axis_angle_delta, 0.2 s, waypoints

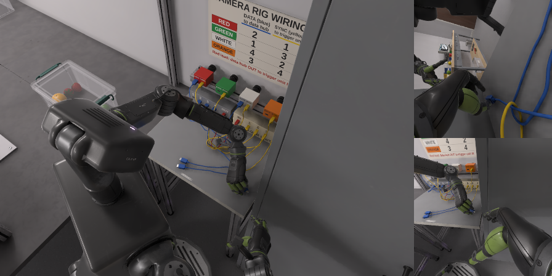R 312 -146 135, -14 61 -78, 98 22 0, 96, tips 15 -12 123, 21 106 124, 4 106 125, -13 107 122, -28 104 102. L 444 13 26, 24 -53 -81, 91 42 0, 13, tips 15 -27 125, 15 -67 126, 7 -43 74, -10 -41 66, -21 -39 59. Base. Camera 61 -356 1085, 30 50 -81, 85 -53 -1

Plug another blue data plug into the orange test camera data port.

right position: 0.0 0.0 0.0; rotation: -0.94 -0.33 0.04 0.1
left position: 0.5 0.0 0.8; rotation: -0.74 0.29 -0.61 0.1; gripper: 1.3; thumb: 0.0 0.0 -0.1; index: 0.0 0.0 0.0; middle: 0.0 0.0 0.0; ring: 0.0 0.0 0.0; little: 0.1 0.0 -0.1
